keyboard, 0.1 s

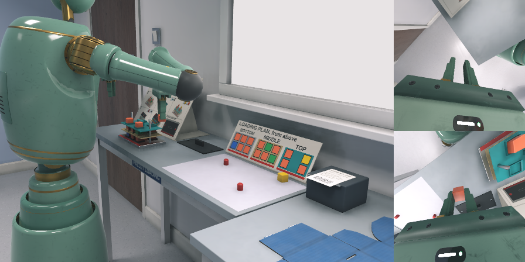R -131 289 1355, 0 100 -1, -31 1 95, 24. L -430 284 1846, 1 100 0, -27 1 -96, 20. Base. Camera 441, 0 25 97, 100 0 0

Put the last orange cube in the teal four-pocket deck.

R> a10 w21 q2 x8
